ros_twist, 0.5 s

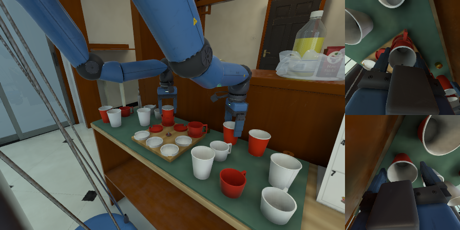R 606 -229 82, 0 0 -100, -71 -71 0, 92. L 539 90 104, 0 0 -100, 71 -70 0, 64. Base. Camera -3 -444 393, 68 63 -38, 67 -74 -2

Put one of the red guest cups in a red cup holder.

right_twist: {linear: {x: 0.000, y: 0.001, z: -0.007}, angular: {x: 0.00, y: 0.01, z: 0.00}}
right_gripper: {position: 0.063}
left_twist: {linear: {x: -0.002, y: -0.001, z: -0.006}, angular: {x: 0.00, y: 0.00, z: 0.00}}
left_gripper: {position: 0.086}
cmd_vel: {linear: {x: 0.000, y: 0.000}, angular: {z: 0.000}}
